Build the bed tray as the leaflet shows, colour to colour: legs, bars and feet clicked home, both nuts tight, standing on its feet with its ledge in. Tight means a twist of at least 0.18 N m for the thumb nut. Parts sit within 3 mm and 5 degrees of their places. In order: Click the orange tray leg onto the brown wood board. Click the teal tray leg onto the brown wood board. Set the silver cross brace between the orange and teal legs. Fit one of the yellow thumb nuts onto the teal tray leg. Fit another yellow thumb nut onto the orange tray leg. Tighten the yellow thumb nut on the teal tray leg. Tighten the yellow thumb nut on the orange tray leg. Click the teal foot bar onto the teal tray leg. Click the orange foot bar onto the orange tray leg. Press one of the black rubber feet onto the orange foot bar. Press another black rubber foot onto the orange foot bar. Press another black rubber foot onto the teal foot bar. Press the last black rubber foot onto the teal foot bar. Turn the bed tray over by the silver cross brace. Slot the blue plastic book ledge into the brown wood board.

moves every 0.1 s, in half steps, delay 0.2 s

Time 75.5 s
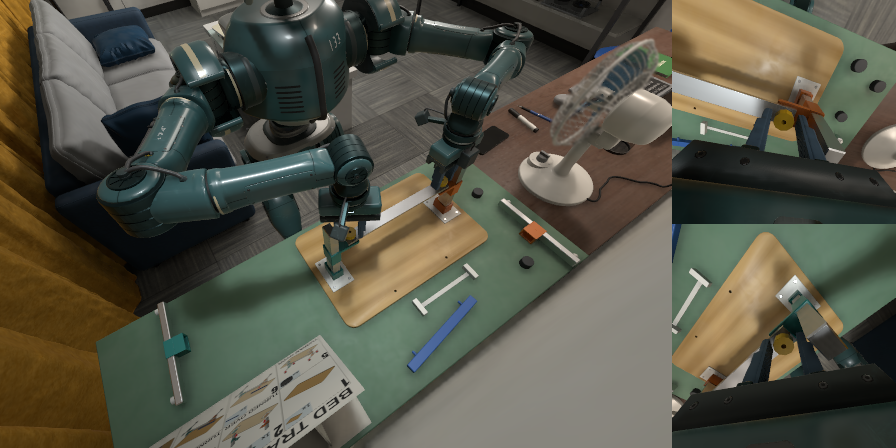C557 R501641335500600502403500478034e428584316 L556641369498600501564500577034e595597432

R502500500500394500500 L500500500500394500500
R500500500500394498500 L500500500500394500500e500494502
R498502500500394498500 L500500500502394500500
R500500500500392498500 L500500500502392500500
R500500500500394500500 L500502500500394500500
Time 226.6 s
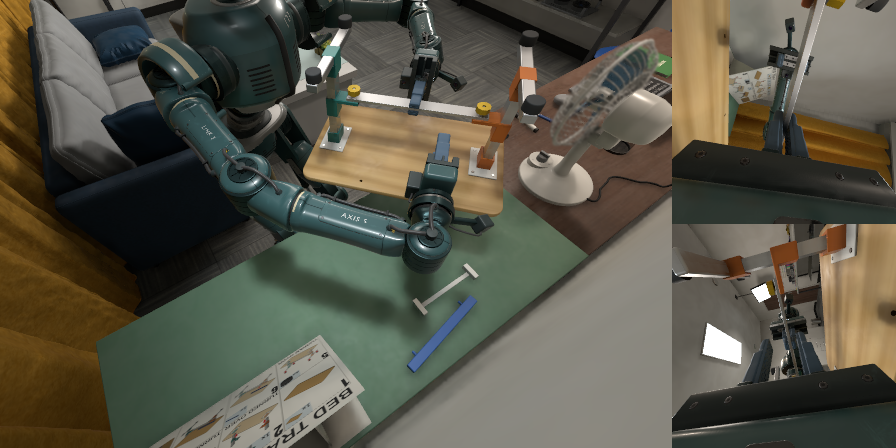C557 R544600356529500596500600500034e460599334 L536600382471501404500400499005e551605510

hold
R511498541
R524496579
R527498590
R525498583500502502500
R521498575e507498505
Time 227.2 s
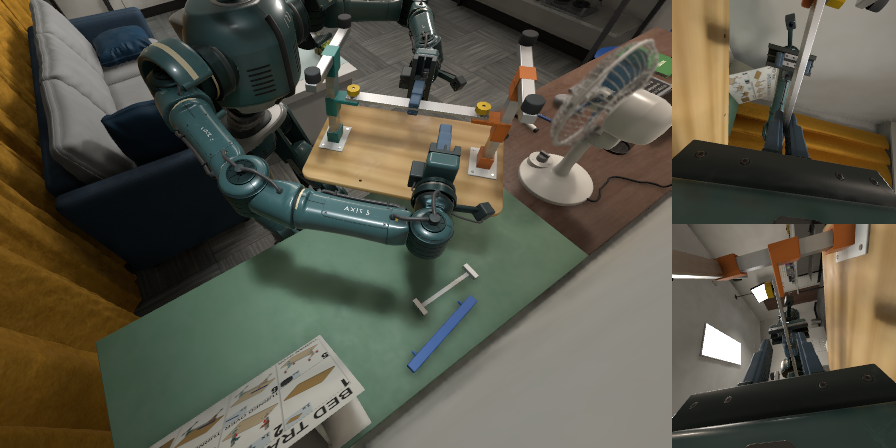C557 R548600369528500596500600500034e459599334 L536600382471501404500400499005e551604510

R519498563e510496508
R514498552e510498508
R511498541
R505498523
hold
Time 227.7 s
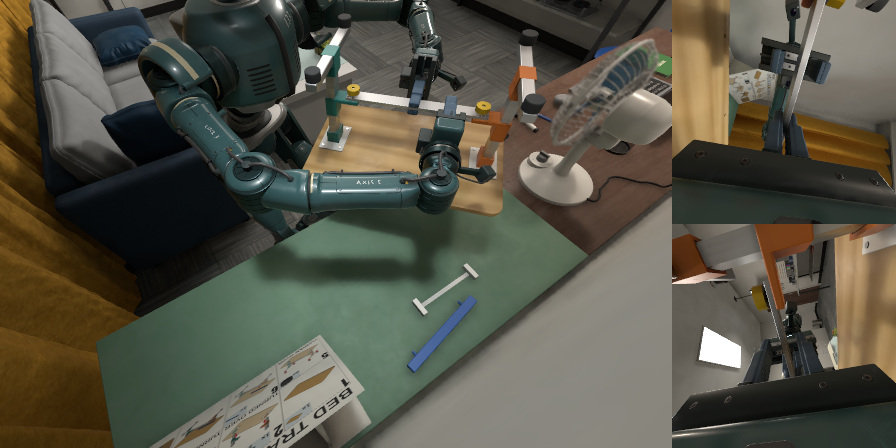C557 R553600384529500596499600501034e462599336 L536600382471501404500400499005e551604510

hold
R498498498500500498466
hold
R498500500500500500500
hold
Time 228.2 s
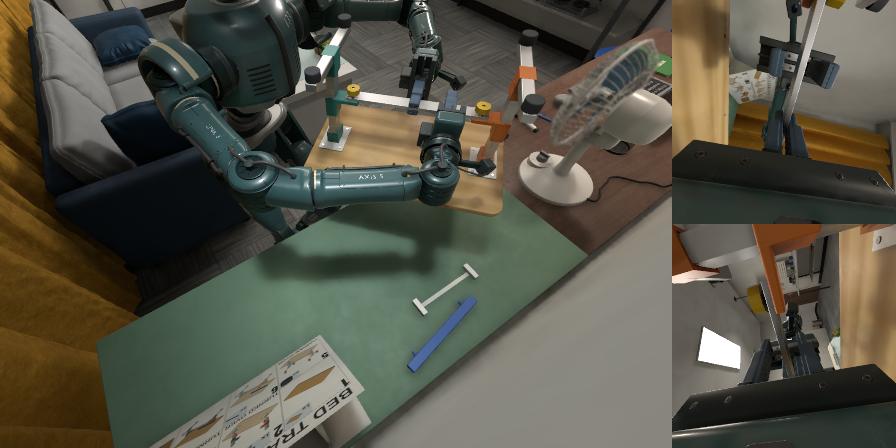C557 R553600386529500596500600500027e462599336 L536600382471501404500400499005e551604510

hold
hold
hold
hold
R498500502501500504500 L498494500499500504500
R498502502504500507500 L498494500500500508500
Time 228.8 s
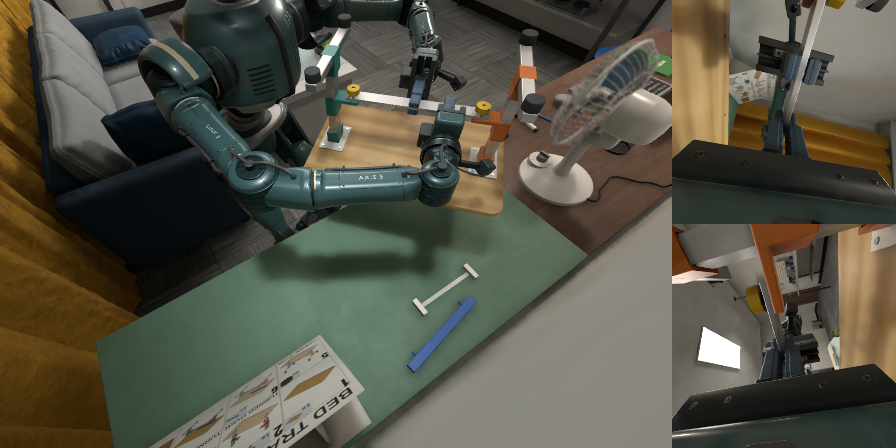C557 R553600386529500596500600500006e462599336 L536600382471501404500400500005e551604510

R498506502505500513500 L498494500503500514500
R498508502507500521500 L498494500504500520500
R497514503509500529500 L498494500508500527500
R495516503511500532500 L498494500509500533500
R495516503510500535500 L498496500510500535500
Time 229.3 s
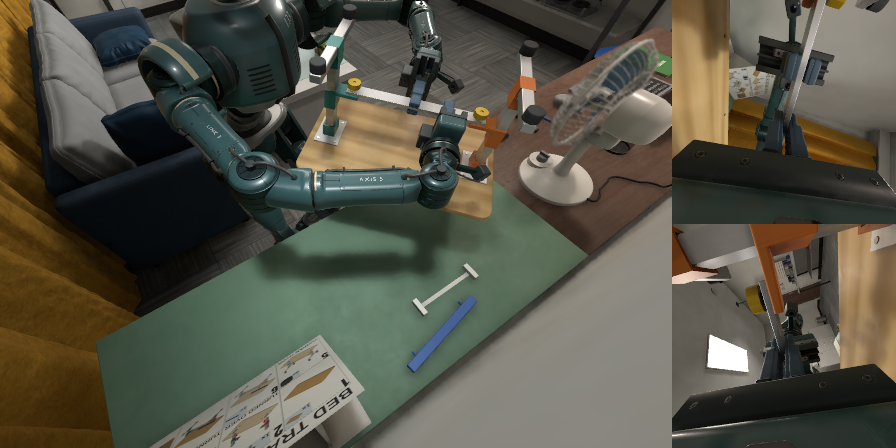C557 R553603386529500596483598505006e462600336 L536600382471500404516401495005e552603510

R493516504510500537500 L500496500510500537500
R491516504510500537500 L500496500510500537500
R489516505510500535500 L498496500510500537500
R489514505512498536500 L500496500510500537500
R487512505512498536500 L500496502510500537500
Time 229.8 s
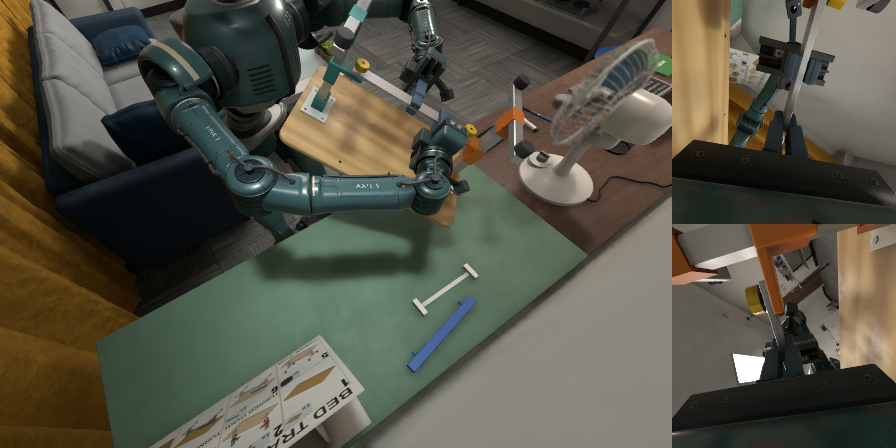C557 R551609386529500596449585516006e460601335 L535600382471500404550415485005e552601510

R485512505510500537500 L498498500510500537500
R485510505510500537500e490490490 L498496500510500537500
R485508505512498536500e492488494 L500498500512500536500
R483508508510498537500 L500498502512500536500
R481506506510498537500 L498498500510500537500
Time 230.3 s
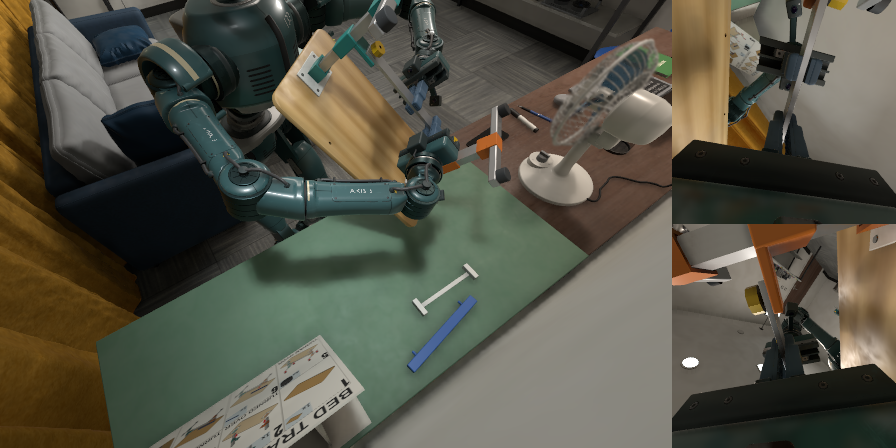C557 R548613388529499596427564523006e458600333 L536600382471500404573435478006e552599510

R481506506511498539500 L498500500511500539500
R481504506513500538500 L500498500513500538500
R479502509513500538500 L498498500513500538500
R479500507510498537500 L498500500513500538500
R479500507511498539500 L498500500513500538500
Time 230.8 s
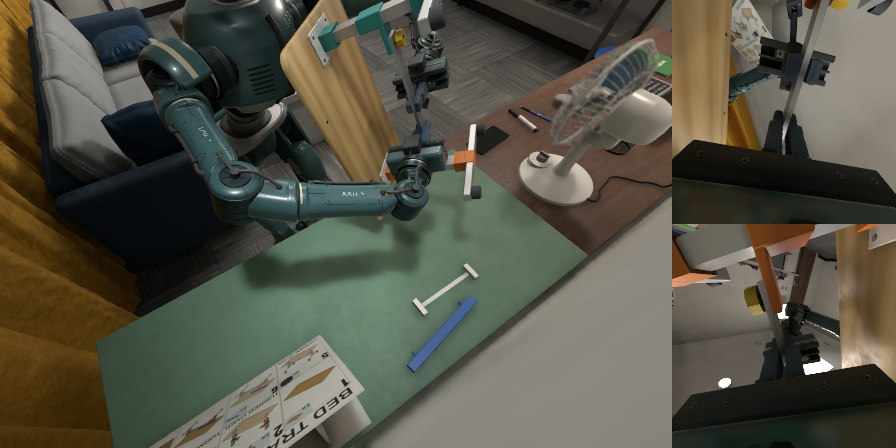C557 R542616389530500596409530528006e454599330 L535600382472500404591469473006e552596510

R479498507511498539500 L500502500513500538500
R479496509513498538500 L498500500513500538500
R479492509513500538500 L498500502513500538500
R479492507511500539500 L498500502513502538500
R479490507511498539500 L498500500513502538500
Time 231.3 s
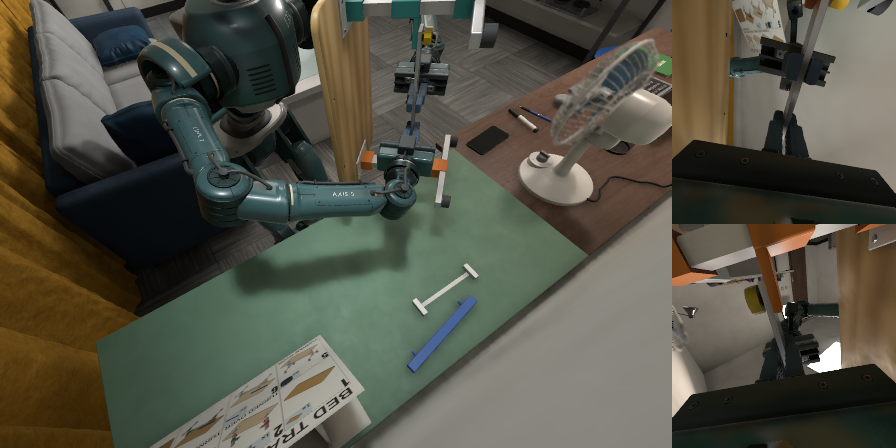C557 R537617391529500596404499529006e450597328 L536600382472500404596500472006e552594510

R481488506513498538500 L496502501513500538500
R479486507513498538500 L496502501513500538500
R481484506510498537500e491472496 L494500501510502537500e500492498
R483482506512498536500e491474496 L494502501512502536500e499498496
R483482506512500536500e493476497 L494502501512502536500
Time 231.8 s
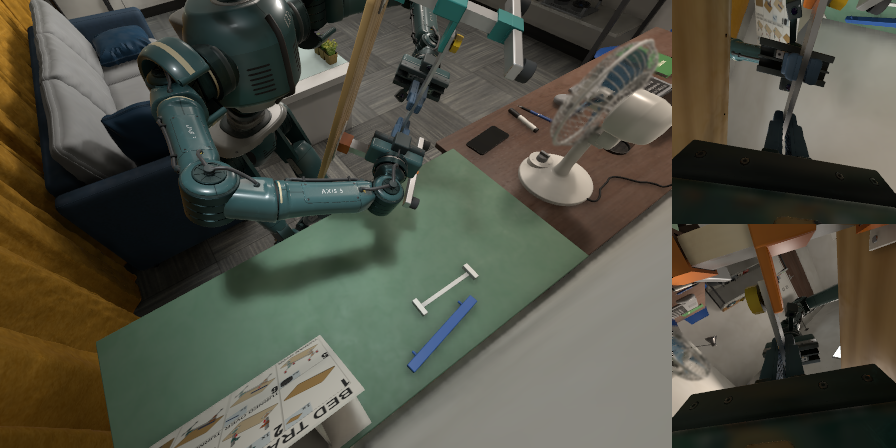C557 R532616392529500596411463527006e446592326 L536599382472500404590536474005e552592510

R484480504512500536500e489476496 L494502501512502536500
R484478504510498537500 L494500499510502537500
R486476503510498535500 L494500501510502537500
R487476505512500534500 L492500502512504536500
R489474505511500532500 L492500502512504534500
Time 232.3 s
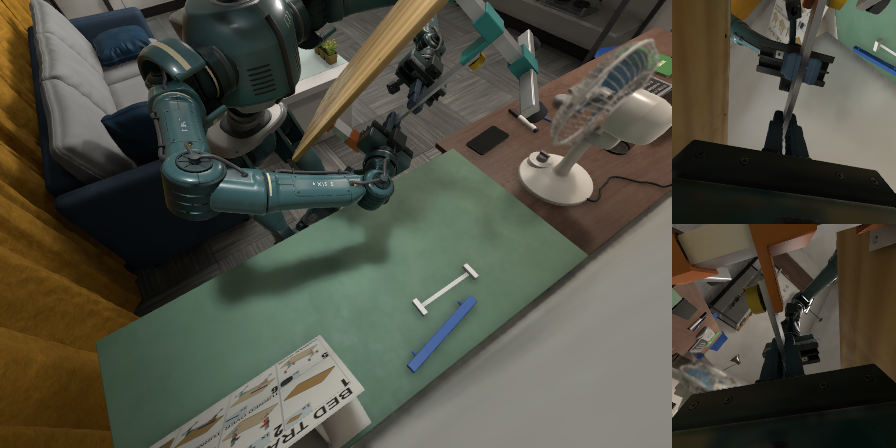C557 R527613394529500596430432521006e443586325 L536600382472500404571567479005e552591510

R490476502511500532500 L490500500511502532500
R492474502512498534500 L492500500510502535500
R492474502509500533500 L492500502510502535500
R495472503509500533500 L490498502509504533500
R494472501511500532500 L490498502509504533500
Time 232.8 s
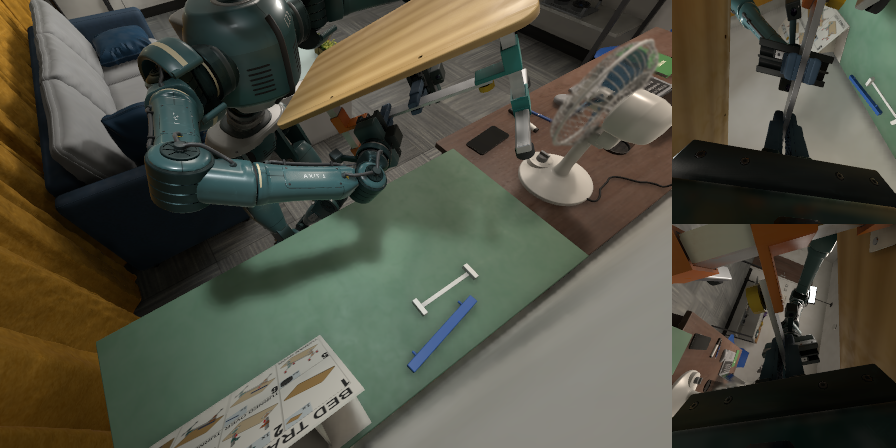C557 R523608395529500596460409512006e440580324 L536600382472500404541591488005e552588509

R496472501511500532500 L490498500511502532500
R498472500511498530500 L490496500509502531500
R500474500508500527500 L490496500508502527500
R502476500507500523500 L490496500508504525500
R502480500506500517500e504480507 L490496500504502518500
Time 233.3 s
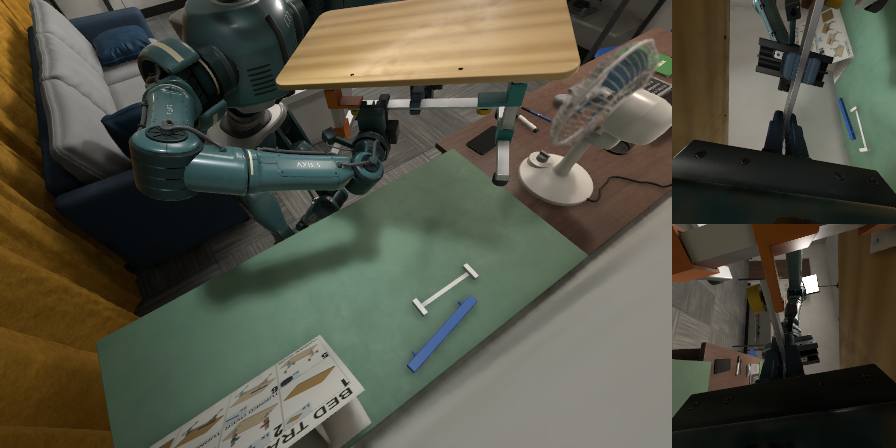C557 R522603395529500596489401503006e439574325 L536600382472501404512599497005e552585509

R502484500503500512500 L490496500503502512500
R504488499501500504500
hold
hold
hold
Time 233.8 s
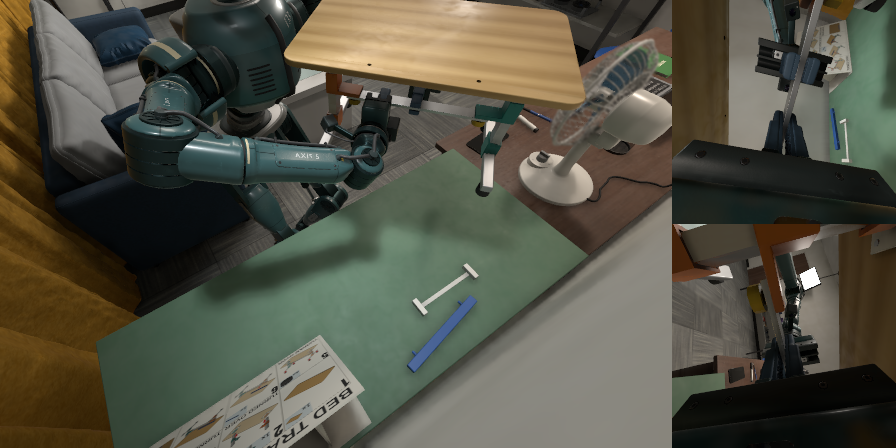C557 R522601395529500596503400499006e439571326 L536600382472501404498600501005e552584509

hold
R502494500499500494528
hold
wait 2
R500504500
hold
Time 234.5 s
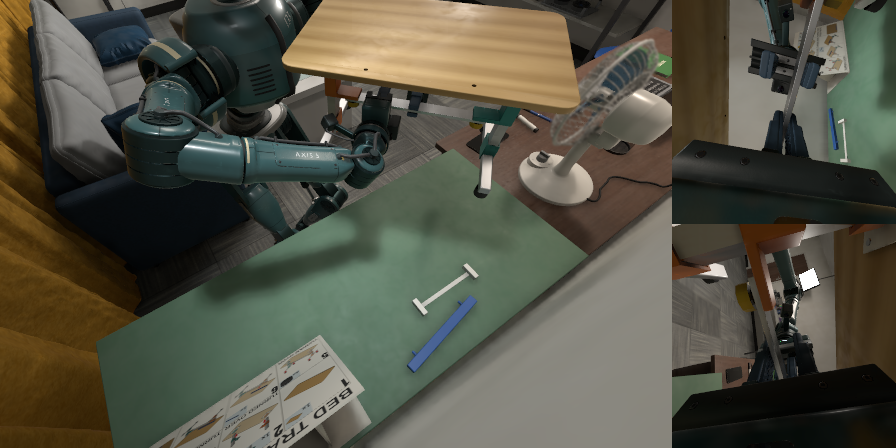C557 R522599395529499596501400499034e439571326 L535601382471502404500600502005e552584508

R495502485
R486502458
R479500433 L498490500498500500500
R473500418
R471502408 L511494495498494502500
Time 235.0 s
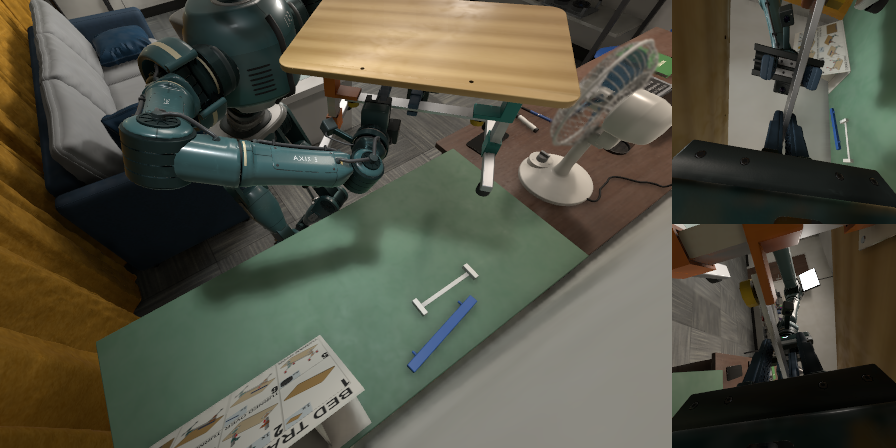C557 R521600389529499596500400499034e435572325 L535601382471501404501600501005e552584508

R468502403 L532500489499480504500
R468502403e473506492 L545502484497472505500
R470500406e482508494 L537500483497472503500
R471498408e488512494 L529496485496474499500
R468500405e490518494 L528496488498474498500
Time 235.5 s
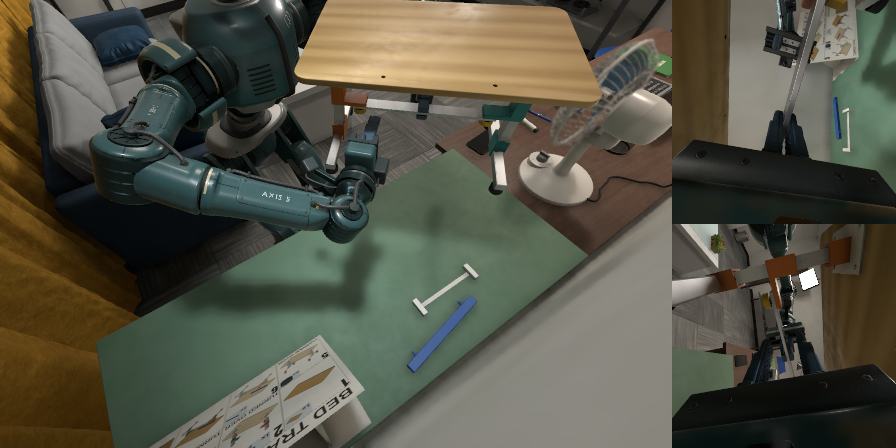C557 R513600363529499596500400499034e427574322 L543602379487501401498600501005e552600509

R472500412e492526494 L532496489496472499500
R485500450500500500500e497522495 L532498489496470499500
L532500489495468497500
L531502491495468497500
L529508491495470497500
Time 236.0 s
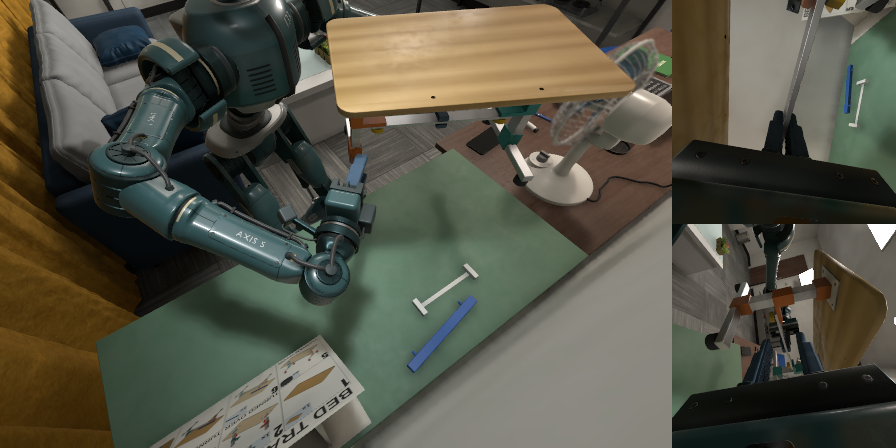C557 R507600343529499596500400499034e425579320 L553606376516502401498600502005e546628501

L526516490496470499500
L526526490496470499500
L529540491496472499500
L529554491497476497500
L523568491498486498500e454546488
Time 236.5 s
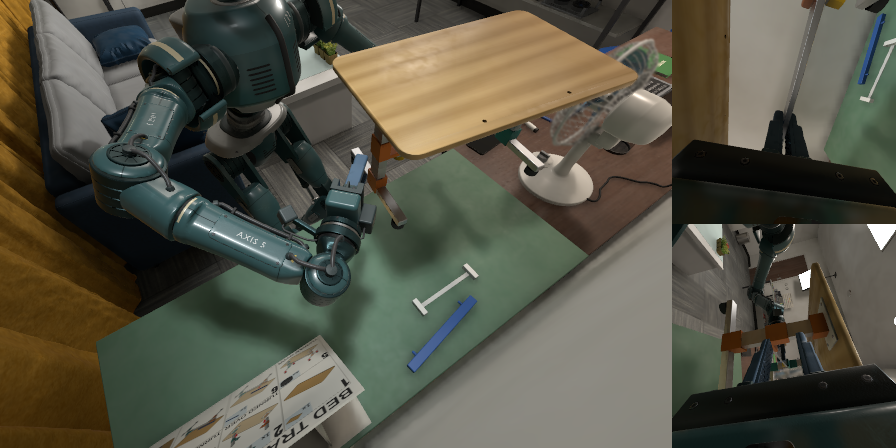C557 R507600344529499596500400499034e426579320 L563616373548501413499600500005e534646489

L514576491498496498500e461536501
L511578493e460532505
R496498501 L507576496e457530502
L503568497e458528497
L502556498e462526494
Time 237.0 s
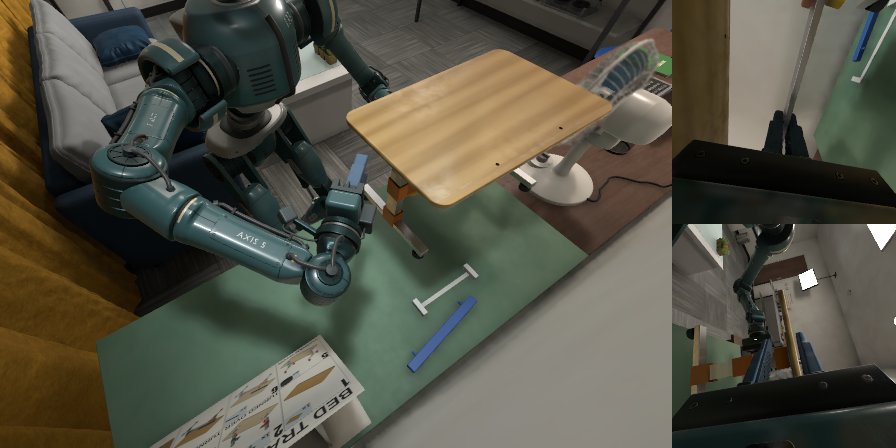C557 R507600344529499596500400499034e425579320 L568636372554500416500600500005e522657488

L500538498e470518495
L498524500e478512495
L496512501e485508497
L498506500e491506498
Le497502497
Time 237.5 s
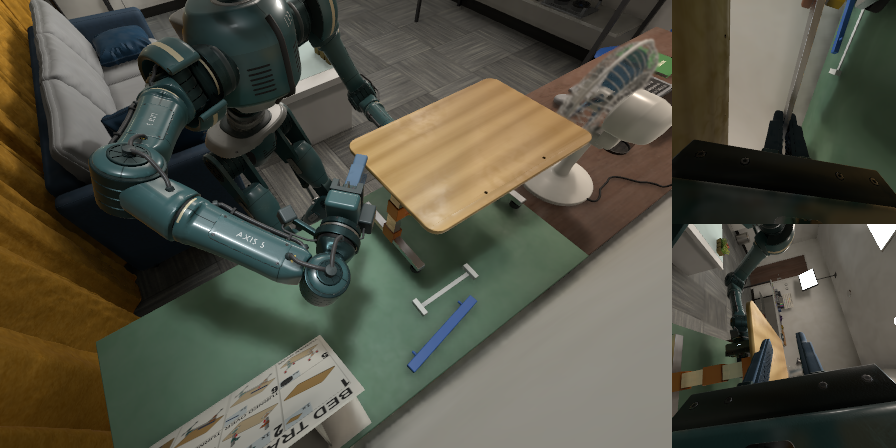C557 R507600344529499596500400499034e425579320 L568651371554500416500600500005e514662487

hold
L498492500
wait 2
L498496500
L498498500
hold
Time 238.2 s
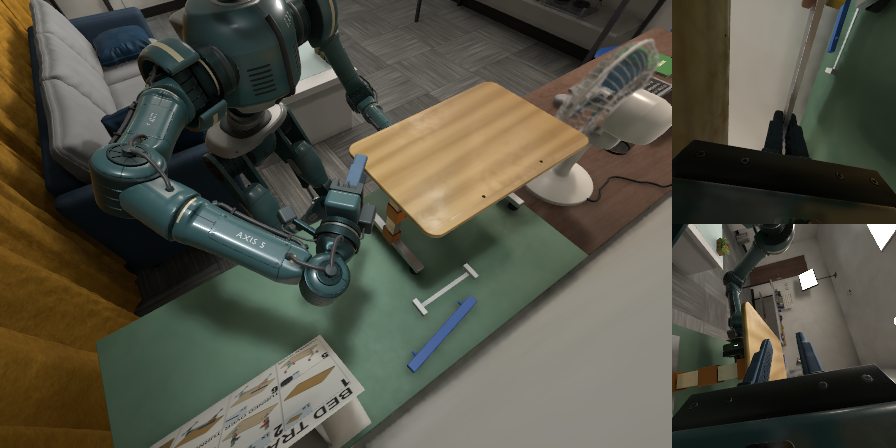C557 R507600344529499596500400499034e425579320 L568652371554500416500600500005e514662487

hold
hold
L498496502
L498500502498500498528
L498498502
hold
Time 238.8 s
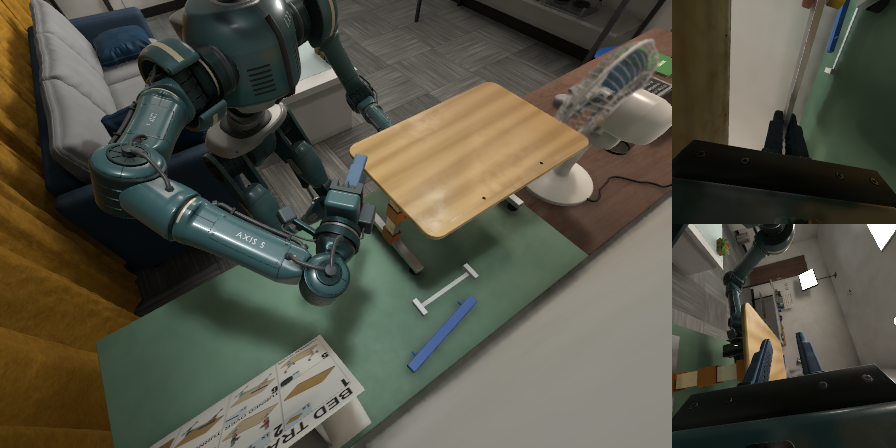C557 R507600344529499596500400499034e425579320 L568651371554500416500600500012e514662487

hold
L493506514
L477504536
L464502557e479508560
L456502569e473506572
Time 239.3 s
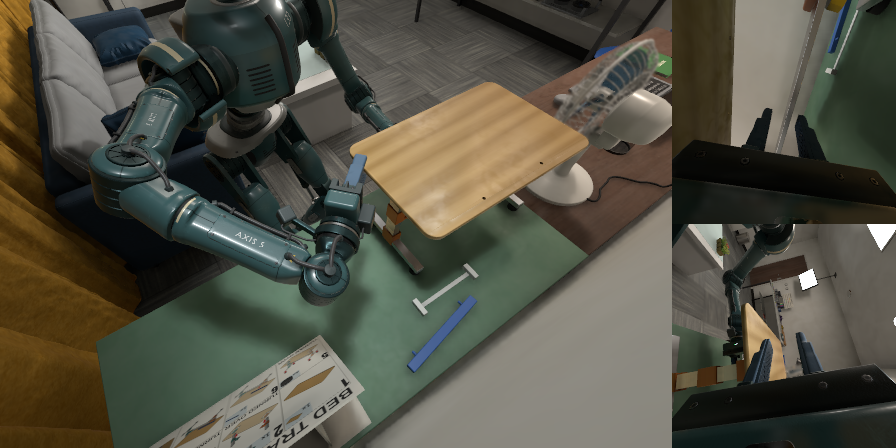C557 R507600344529499596500400499034e425579320 L565652375554499416500600500033e511663490

L452502577e462506578
L449502581500498500500e451504583
L444502587
L441500585
L434502581500500500500
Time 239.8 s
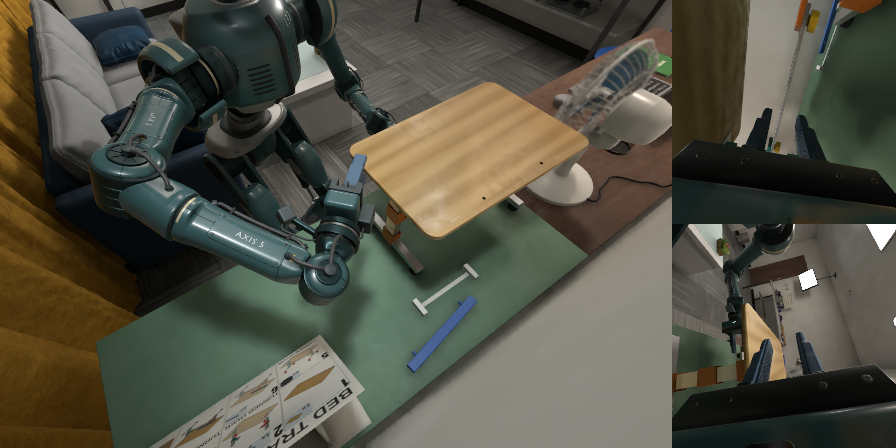C557 R507600344529499596500400499034e425579320 L550652398554500416500600500033e500664512

L426502572
L433500556e415484552
L457500534e442488532
L479502515e468494513
L493500506
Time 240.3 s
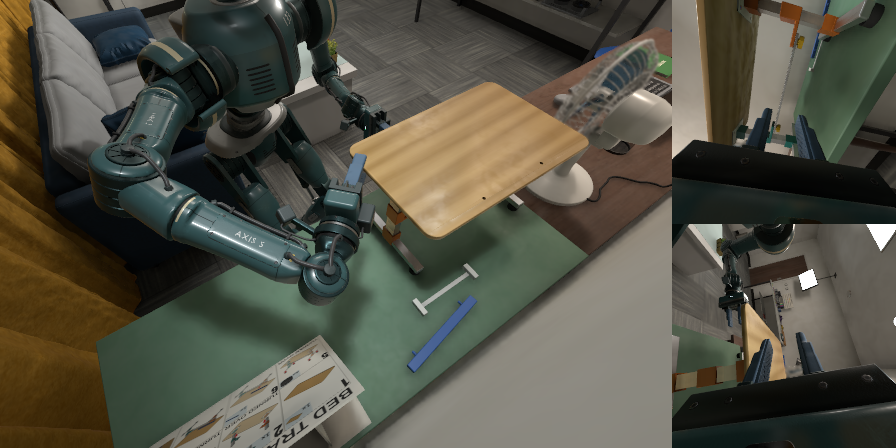C557 R507600344529499596500400499034e425579320 L534652413554500416500600500033e480661528

L498500500
hold
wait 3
L502502500
hold
hold
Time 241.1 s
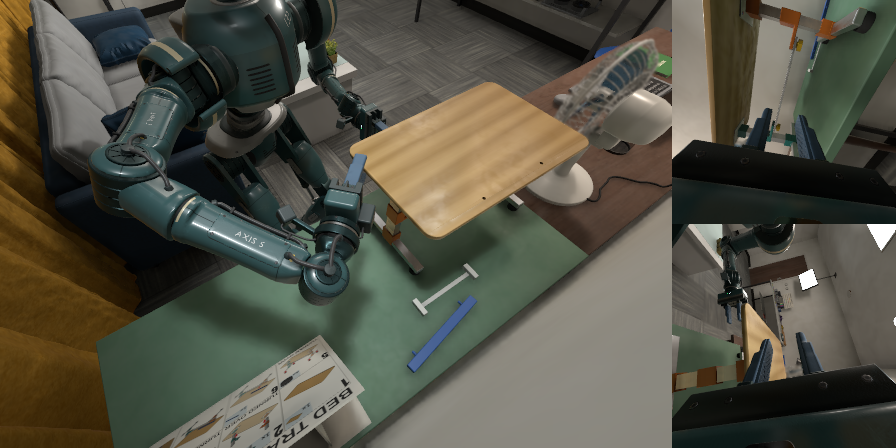C557 R507600344529499596500400499034e425579320 L534652413554500416500600500033e478661529

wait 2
L499492496501502494500
L498478490500506484500
L496464484502510473500
L494450481501514461500
L487438478503518448500
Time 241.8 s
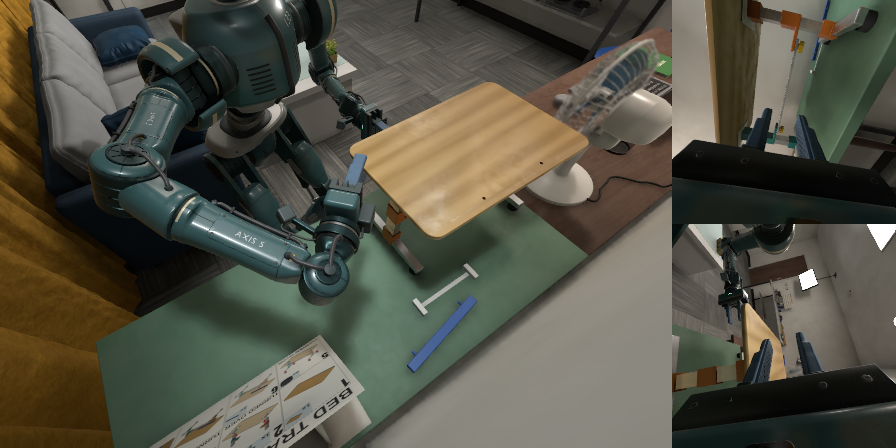C557 R507600344529499596500400499034e425579320 L534649412551496414509600500033e482661528

L480432476504520438500
L471426474504524425500
L464424477504524417500
L457428481505524406500
L450438487506526398500
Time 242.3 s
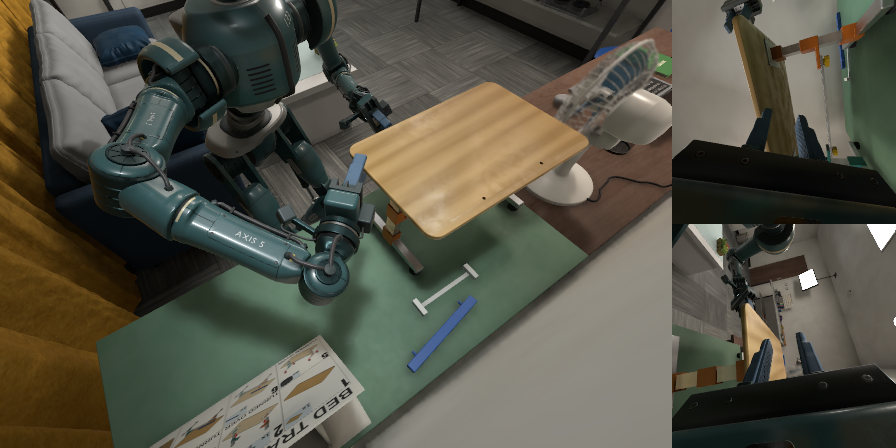C557 R507600344529499596500400499034e425579320 L529631405525476406562579496033e499658527

L447452494504526392500e587456497
L449466501505526386500
L457482510506526380500
L471500519506524380500e571430506
L490514527507524379500e564420510
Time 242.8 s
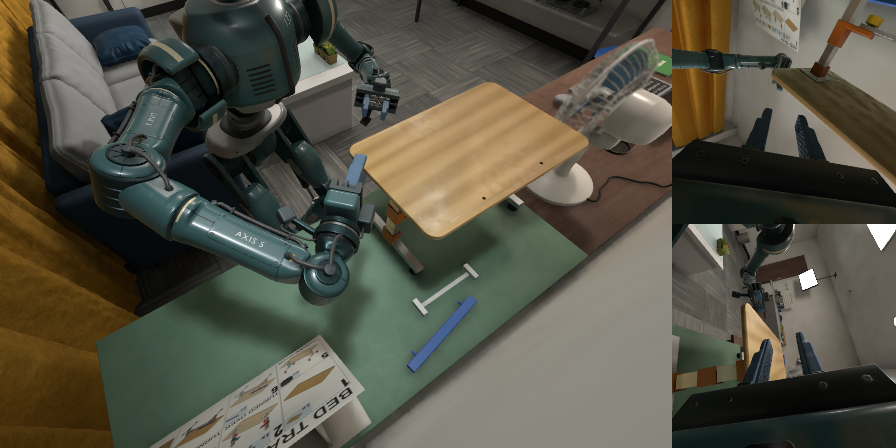C557 R507600344529499596500400499034e425579320 L514617403471486405594479474033e523644527

L508522535510524381500e555416514
L530526542513524384500e545414516
L552524550517524387500e534416523
L571518558521520393500e520416526
L585508567524518398500e510416526
